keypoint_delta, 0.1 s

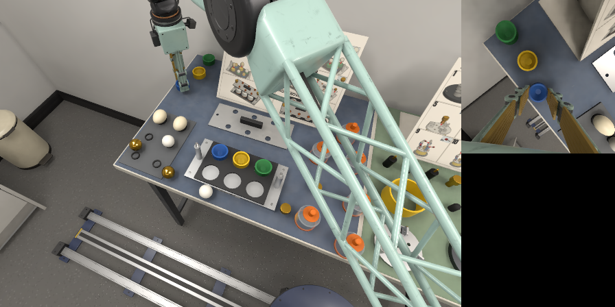R -188 651 718, 0 100 0, 38 0 -92, 50. Base. Camera 680, 0 86 52, 100 0 0

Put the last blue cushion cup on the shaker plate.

R500494500502500496498500504 B500500500
